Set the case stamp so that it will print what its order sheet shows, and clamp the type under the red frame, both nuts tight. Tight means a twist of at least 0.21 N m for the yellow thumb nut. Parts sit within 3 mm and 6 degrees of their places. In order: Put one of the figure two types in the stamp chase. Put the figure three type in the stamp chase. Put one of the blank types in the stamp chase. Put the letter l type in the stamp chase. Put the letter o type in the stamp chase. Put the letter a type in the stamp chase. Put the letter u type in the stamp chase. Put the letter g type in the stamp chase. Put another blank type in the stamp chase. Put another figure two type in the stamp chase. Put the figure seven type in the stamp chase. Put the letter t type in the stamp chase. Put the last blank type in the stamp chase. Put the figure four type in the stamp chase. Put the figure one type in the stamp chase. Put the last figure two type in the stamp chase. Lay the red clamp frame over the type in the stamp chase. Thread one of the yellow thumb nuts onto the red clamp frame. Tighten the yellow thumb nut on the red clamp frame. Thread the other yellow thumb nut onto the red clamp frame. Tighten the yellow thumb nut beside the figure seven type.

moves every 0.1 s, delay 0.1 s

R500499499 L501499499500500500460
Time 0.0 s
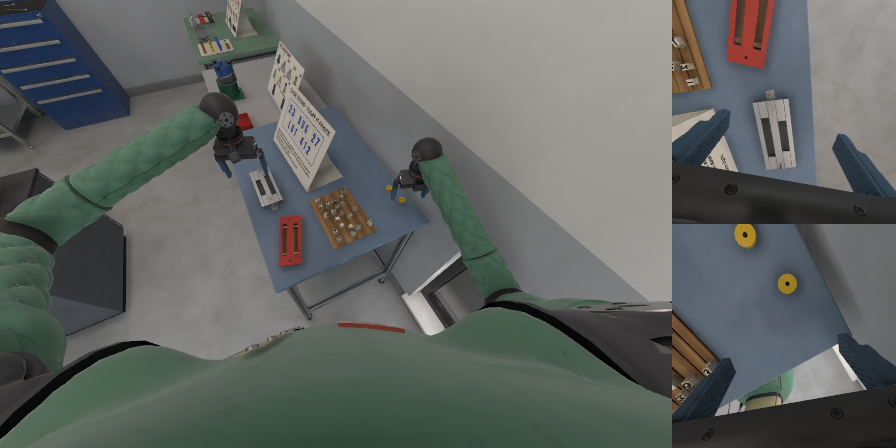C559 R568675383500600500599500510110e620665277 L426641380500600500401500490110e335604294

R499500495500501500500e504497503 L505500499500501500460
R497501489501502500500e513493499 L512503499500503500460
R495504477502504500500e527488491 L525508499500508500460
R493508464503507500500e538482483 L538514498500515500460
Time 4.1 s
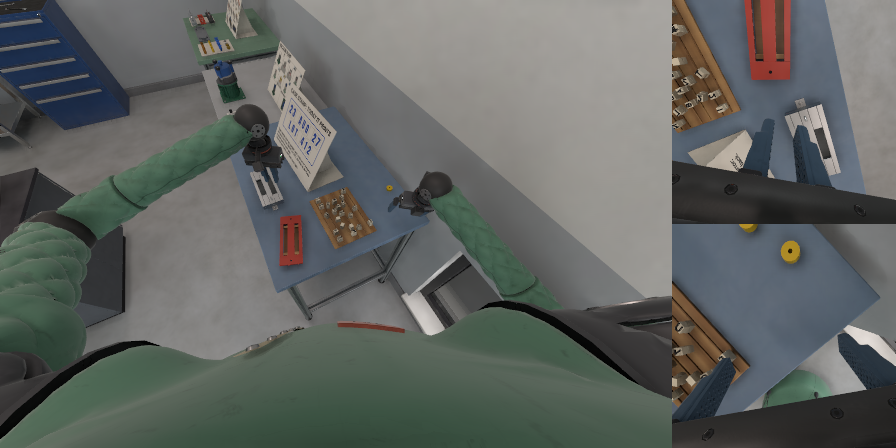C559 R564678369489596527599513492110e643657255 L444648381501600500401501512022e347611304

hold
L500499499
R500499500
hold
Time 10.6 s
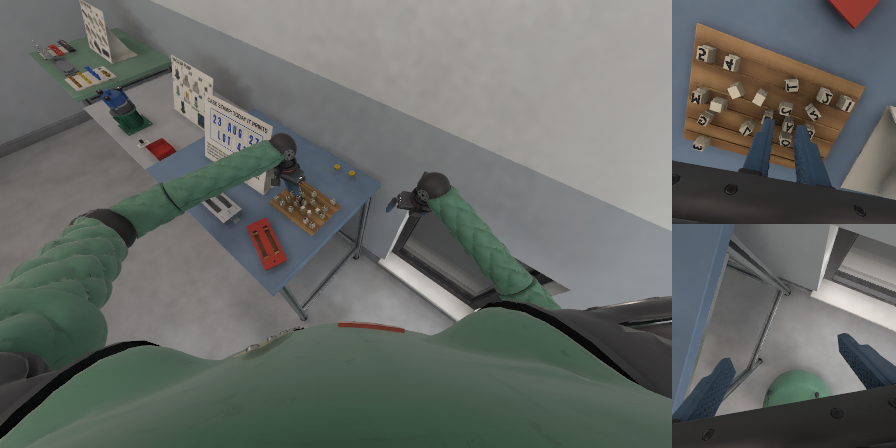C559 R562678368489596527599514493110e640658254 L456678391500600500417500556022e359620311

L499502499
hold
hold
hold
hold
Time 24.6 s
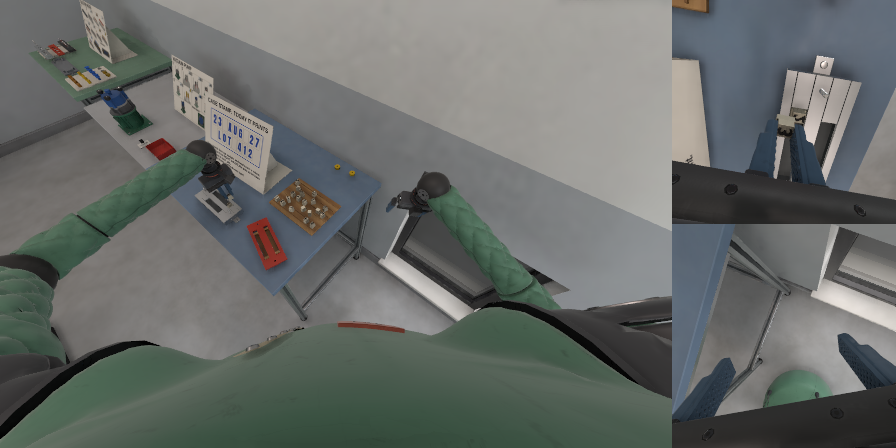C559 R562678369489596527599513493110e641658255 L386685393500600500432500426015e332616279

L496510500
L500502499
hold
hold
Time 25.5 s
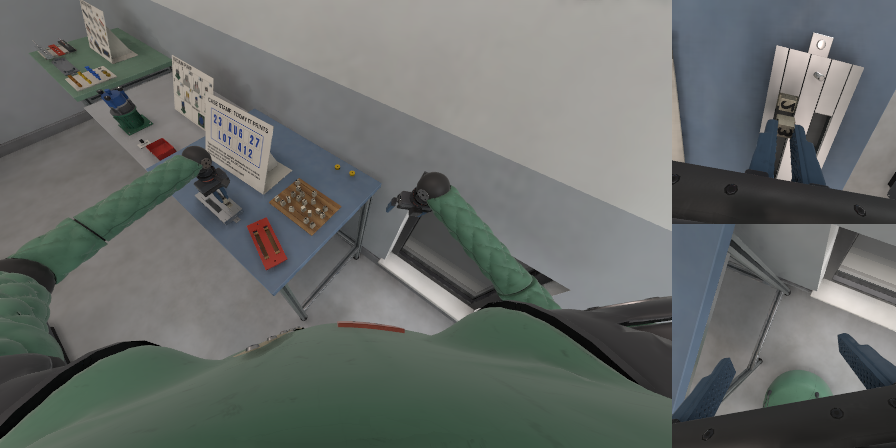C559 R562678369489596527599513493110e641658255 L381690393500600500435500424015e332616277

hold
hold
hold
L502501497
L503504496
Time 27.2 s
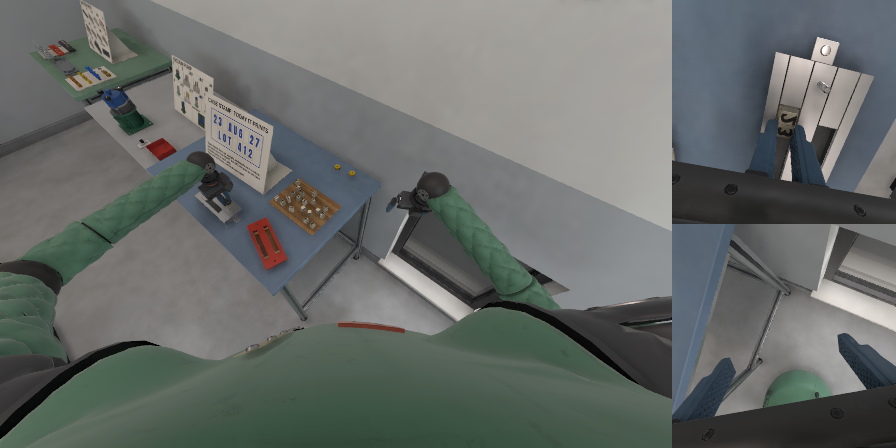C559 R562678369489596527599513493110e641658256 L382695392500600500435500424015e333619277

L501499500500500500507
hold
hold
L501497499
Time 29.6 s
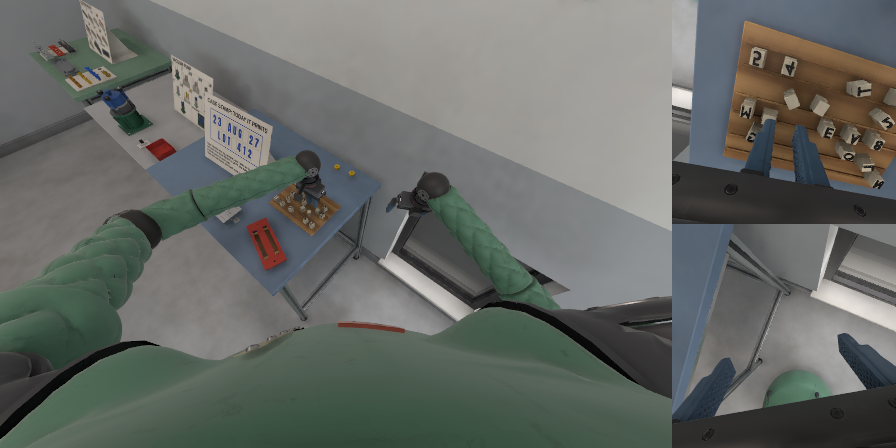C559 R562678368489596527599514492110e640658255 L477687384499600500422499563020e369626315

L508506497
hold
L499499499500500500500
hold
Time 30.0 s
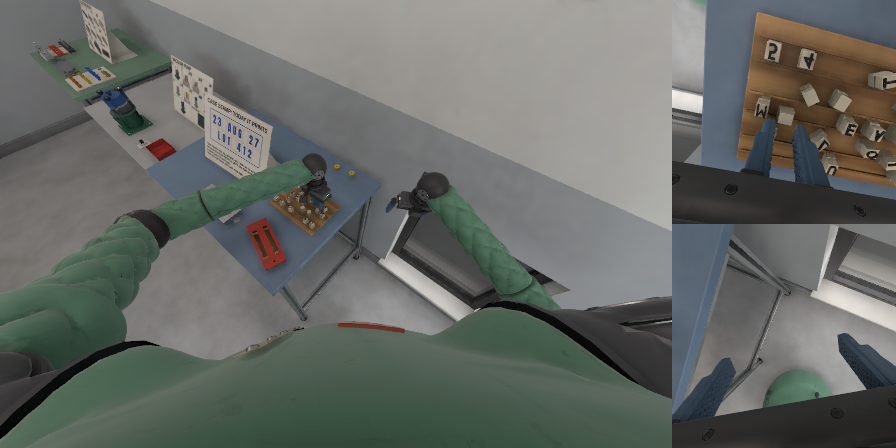C559 R562678368489596527599514493110e640658255 L480690383500600500423500564020e373628316

L499500500
L498505500500499500500
L498510499
L498513498
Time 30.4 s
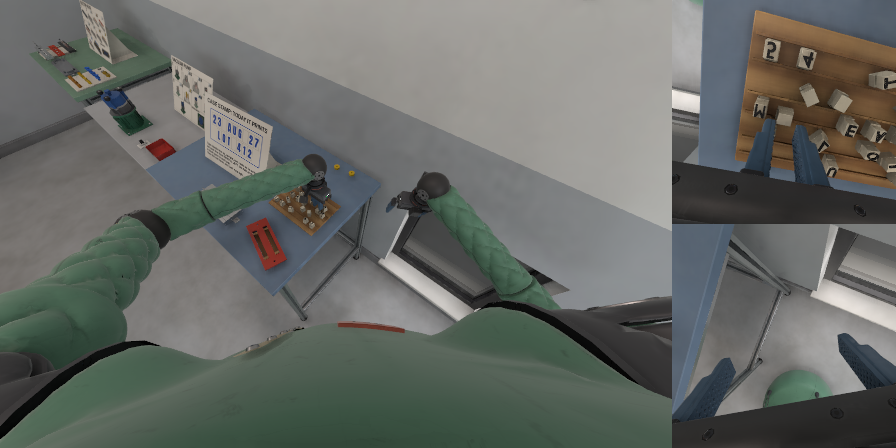C559 R562678368489596527599514493110e640658255 L480691384500600500423500564020e373628316

L499512499e504503501
L499509499e504501502
L499504499501499500490
L499501499
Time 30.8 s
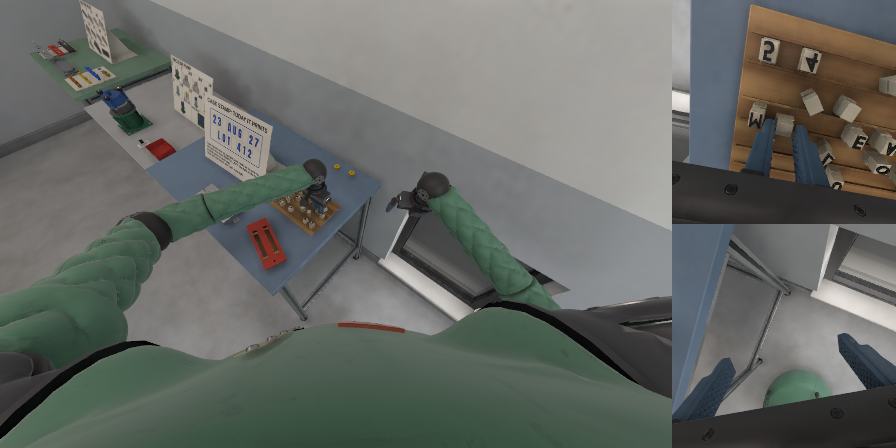C559 R562678368489596527599514493110e640658255 L480696384500600500423500563020e374629316

L499499499500500500500
hold
L499498499500500500494
L499492499
L499484499
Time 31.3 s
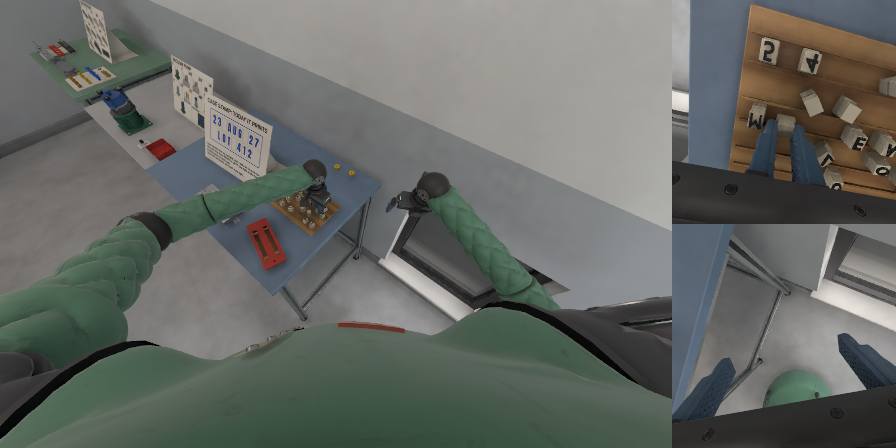C559 R562678368489596527599514493110e640658255 L480696384499600500422500563015e374629315

L495474500
L487469500500498499500
L470472502500491500500
L455483503500483500500
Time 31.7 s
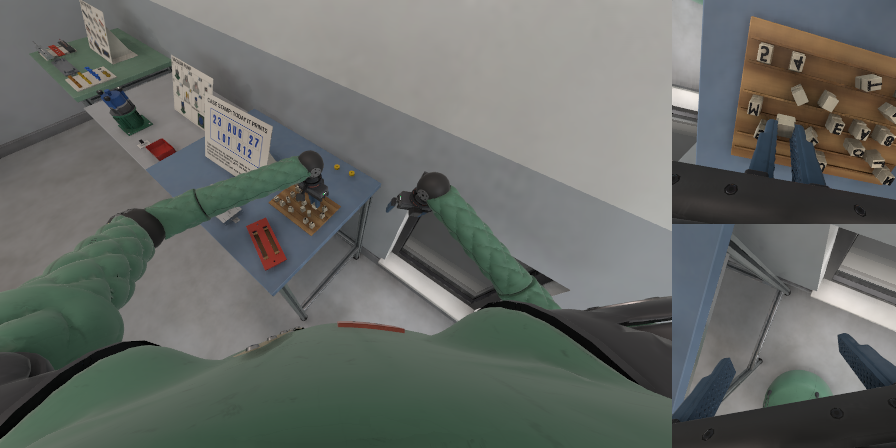C559 R562678368489596527599514493110e640658255 L476686384500600500421500561015e371626316

L443491505500476500500e469493480
L438496505500472500500
L437498506500471500500
L436499507500470500500
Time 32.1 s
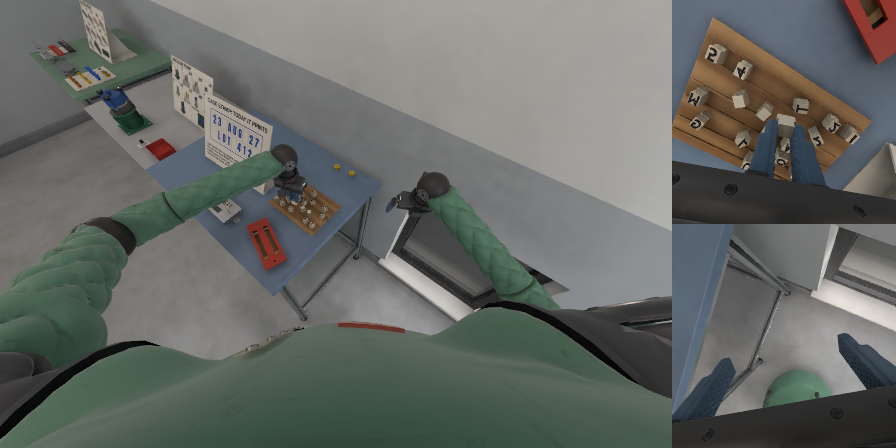C559 R562678368489596527599514493110e640658255 L454683386500600500405500530015e358623307

L438499506500471500500
L436498507500470500500e475492477
L437499506500470500500
L436498507500470500500
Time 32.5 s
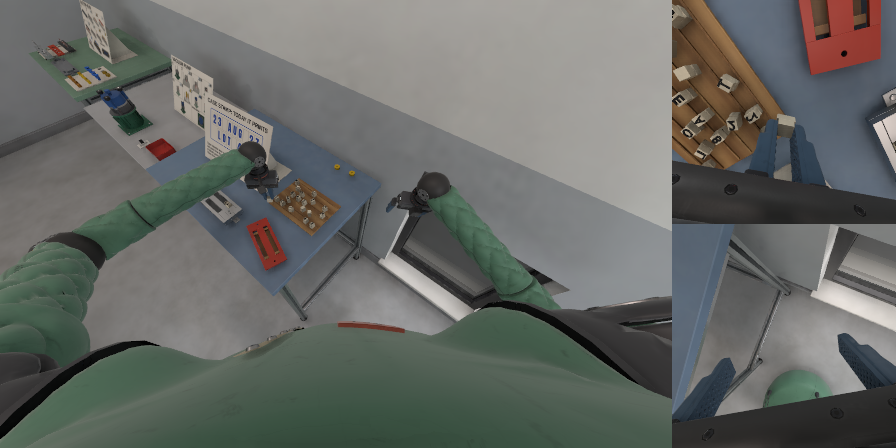C559 R562678368489596527599514493110e640658255 L428683390500600500401500488015e346621296

L437499506500471500500
L436499506501471500500
L437499506501471501500e485492483
L440501506500472501500e488492487
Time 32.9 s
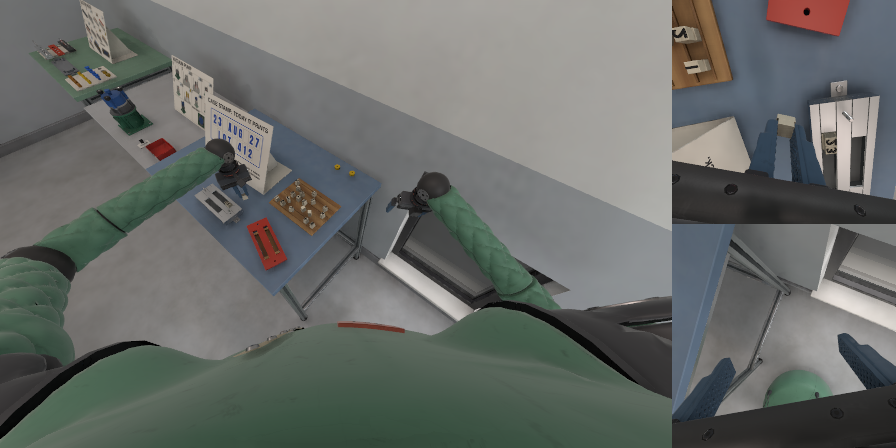C559 R562678368489596527599514493110e641658255 L402683393501600500414501448015e337618285

L445506506500476500500
L454513504500482500500
L471516502500490500500
L487514501
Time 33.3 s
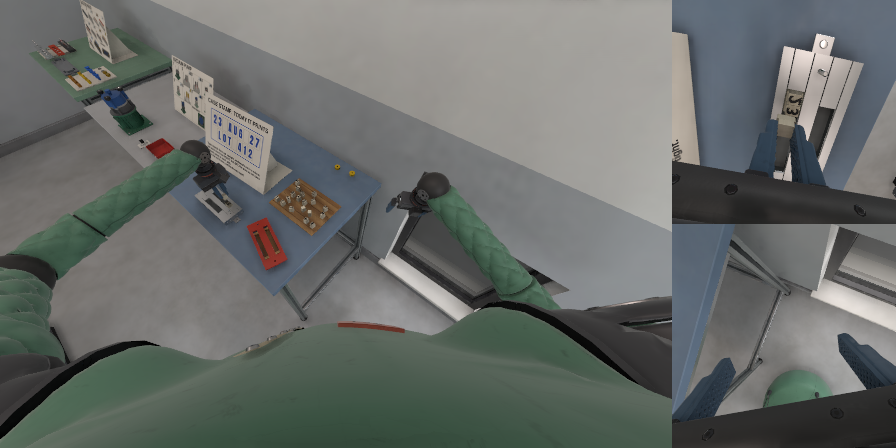C559 R562678369489596527599513493110e641658255 L380687395501600500434500424015e332616279

L497508500
hold
hold
hold
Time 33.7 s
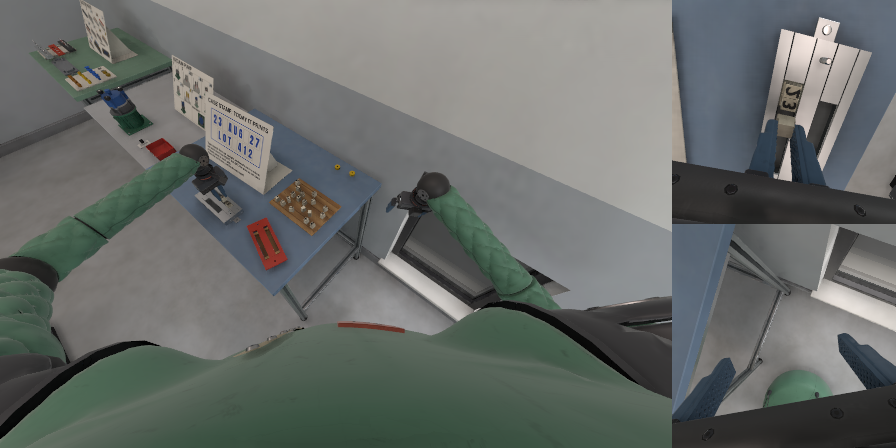C559 R562678368489596527599513493110e641658255 L378690395500600500435500424015e333617278

hold
hold
L502501498
L504503496
L504505496
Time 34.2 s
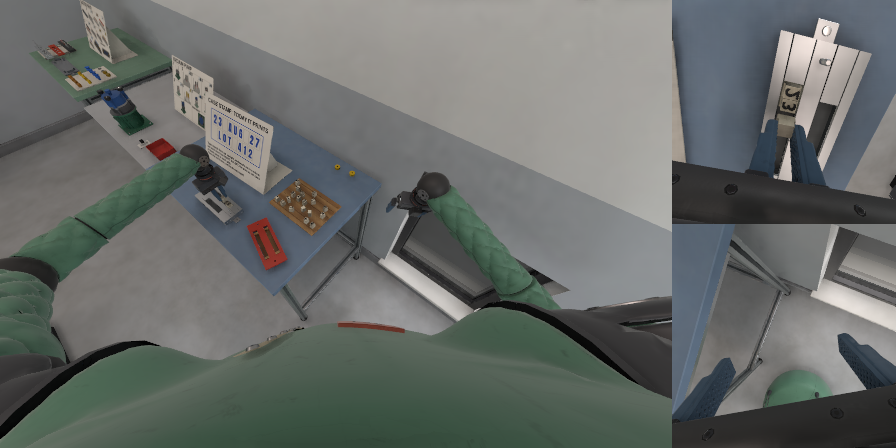C559 R562678368489596527599513493110e641658255 L379691395500600500435500424015e333617278

L502505498
L501506499
L502506499
L502505499
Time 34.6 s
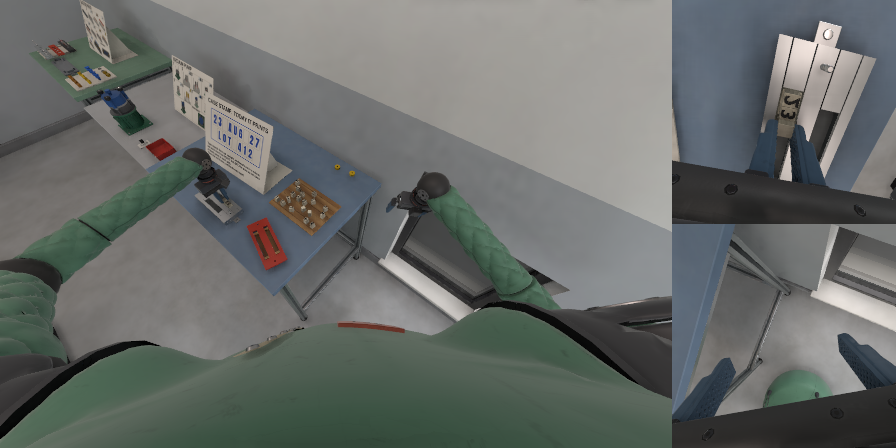C559 R562678368489596527599513493110e641658255 L379694394500600500435500424015e333618278

L501503500
hold
hold
L501499500501500500515
L501499499501500500507
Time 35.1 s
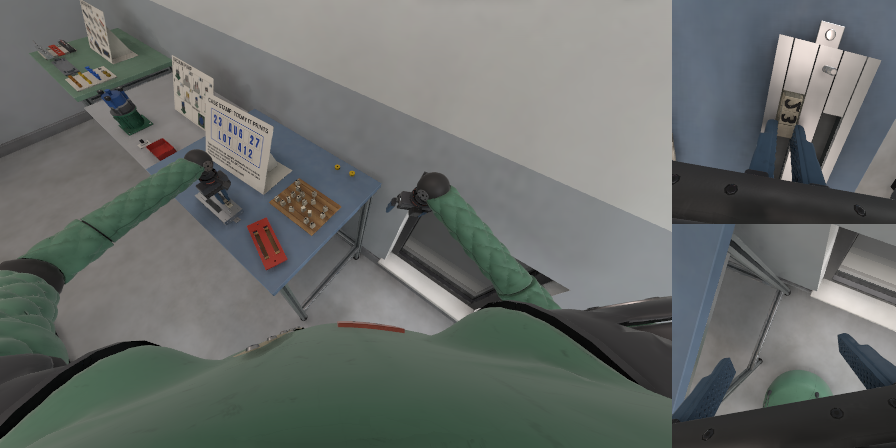C559 R562678369489596527599513493110e641658255 L380695395500600500435500424015e334619278

hold
hold
L500497500
L500491499
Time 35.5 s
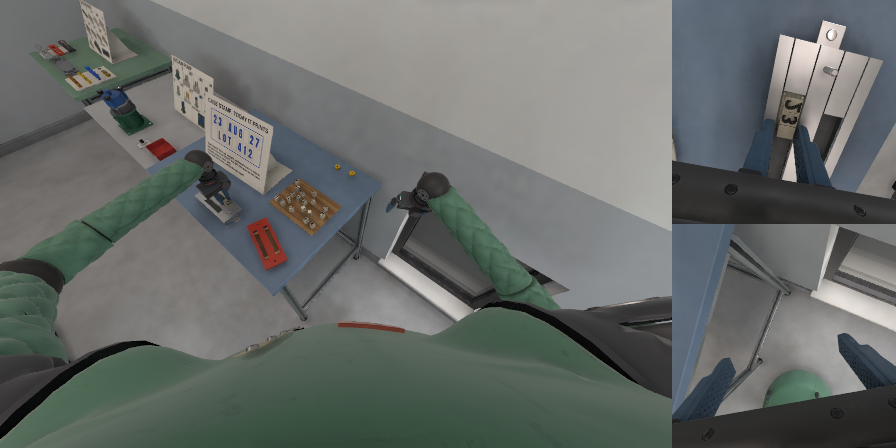C559 R562678369489596527599513493110e641658255 L380696394500600500435501424022e334619278

L502484499
L511478500500502501500
L523477502500506501500
L539482505500514500500e512500523
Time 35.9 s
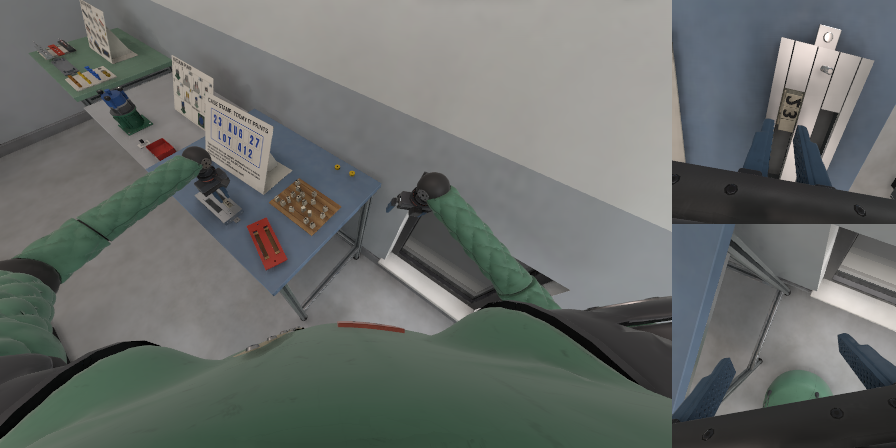C559 R562678368489596527599513493110e641658255 L381691395500600501434500424022e333618278

L551489507500522500500
L560493508500528500500
L561497507499530500500
L562498508500530500500
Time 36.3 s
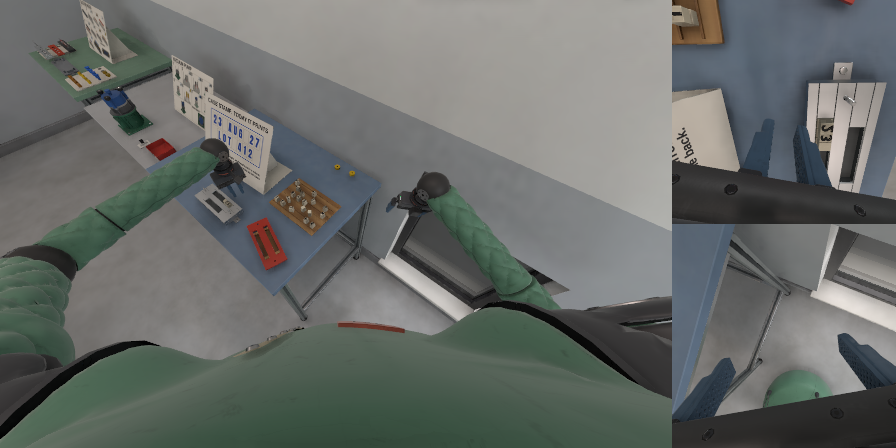C559 R562678369489596527599513493110e641658255 L400686398500600501416500446022e339618287

L562498509500530500500e531506537
L561498511500529500500e533504538
L560498513500529500500e537503539
L560499517500530500500e541503539
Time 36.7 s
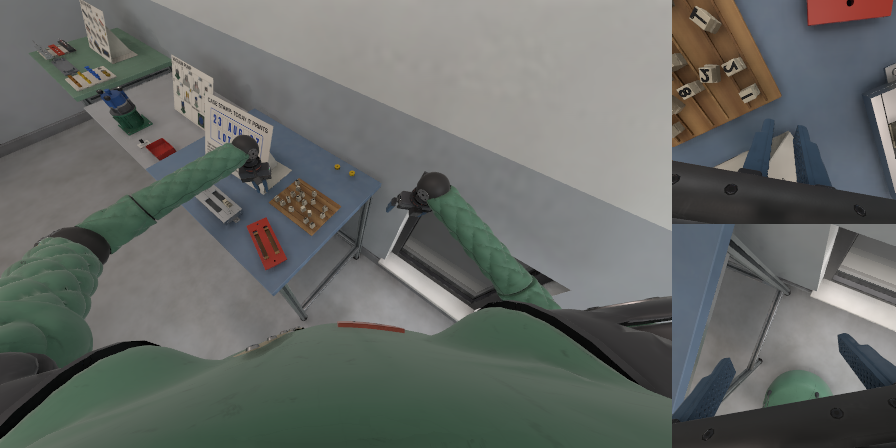C559 R562678368489596527599513493110e640658255 L425685402500600500401500486022e349620300

L556499520500529500500e542501539
L551501522500526500500e542500537
L541503520500520500500
L527507514501512499500
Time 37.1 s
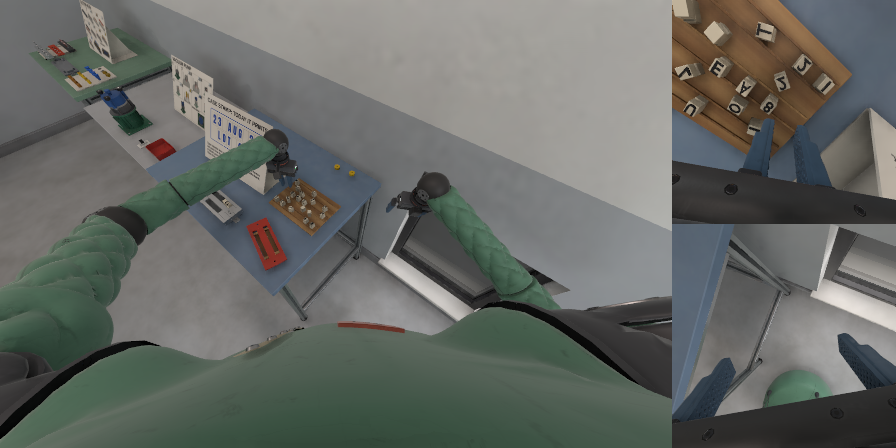C559 R562678368489596527599513492110e640658255 L448686410499600500404500527022e365621315

L515508507501505499500
L504506502
hold
L499499499500500500500
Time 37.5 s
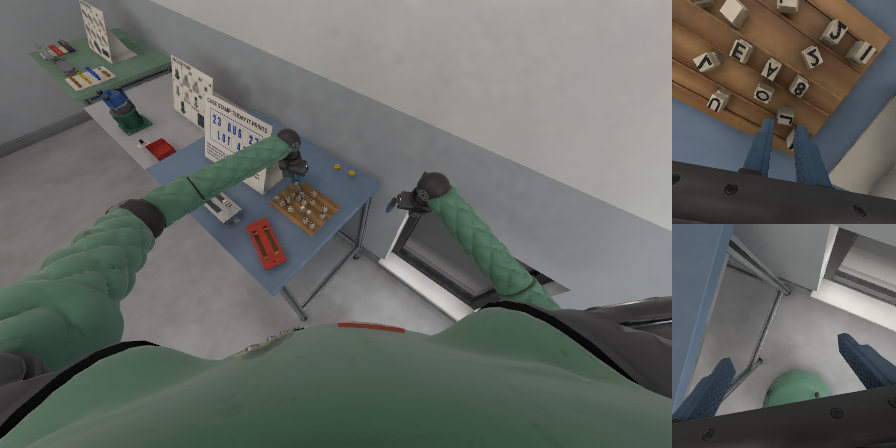C559 R562678368489596527599514493110e640658254 L456689414500600500407500537022e372622320

hold
L499500499
L498505499500499500500
L498511498500498500500
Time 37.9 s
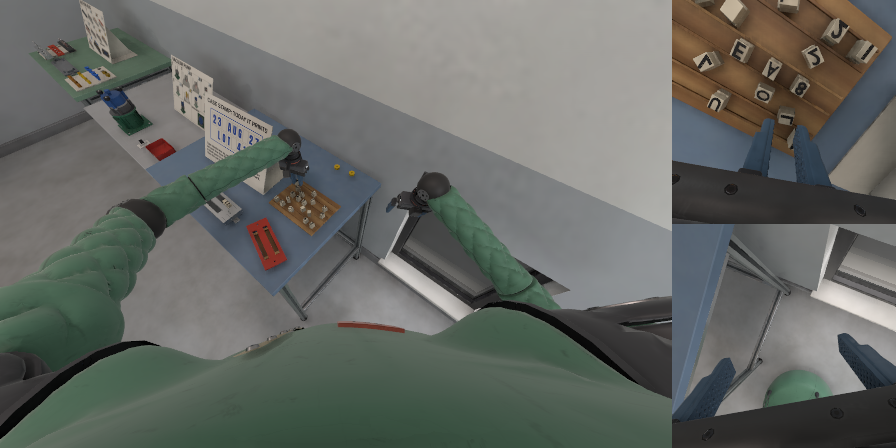C559 R562678368489596527599514493110e640658255 L456690414500600500407500537022e372622320

L498513498
L499513498
L499508499
L500505499501500500488
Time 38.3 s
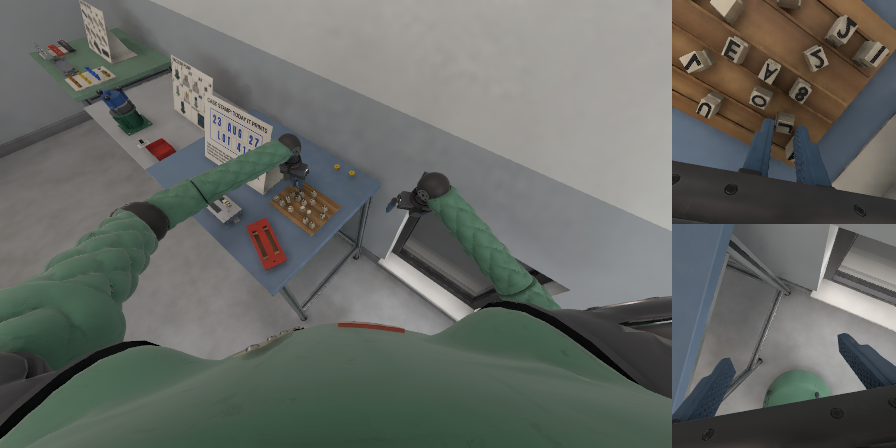C559 R562678368489596527599514493110e640658255 L456695414500600500406500535022e373624319

hold
hold
hold
L499497499
